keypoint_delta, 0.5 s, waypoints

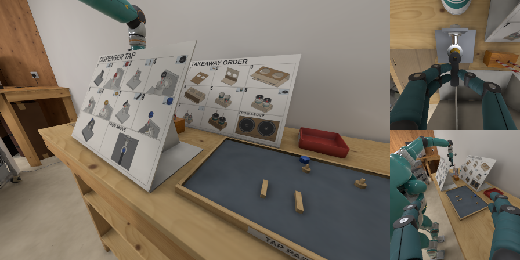R 336 -110 -126, -55 29 78, 82 3 57, 126, tips 0 -75 146, 12 74 147, -12 74 147. L -219 41 589, -2 100 0, 81 1 -59, 11, tips 0 14 145, 12 -15 146, -12 -14 147. Base. Head 48 22. Camera 1060, 0 37 93, 100 0 0

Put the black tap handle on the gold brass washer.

R500500500 L501513502493500505511501491t500487494i500509497m500512496 B500500500
